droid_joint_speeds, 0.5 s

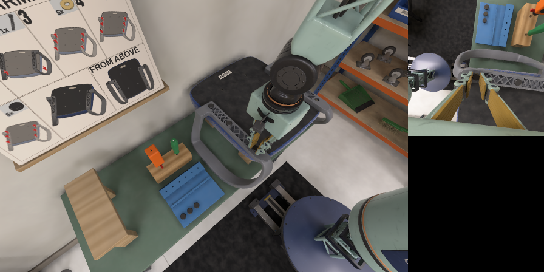R joints 71 38 132 0 10 110, 215 -530 256, 0 0 -100, -1 -100 0, 22. Torso joints 155. Base. Camera 544 -409 841, -31 -39 -87, -78 63 -1

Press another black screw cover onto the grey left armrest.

[0.00, 0.03, 0.00, 0.01, -0.03, -0.01, 0.92, 0.000, 0.000, 0.000, 0.000]
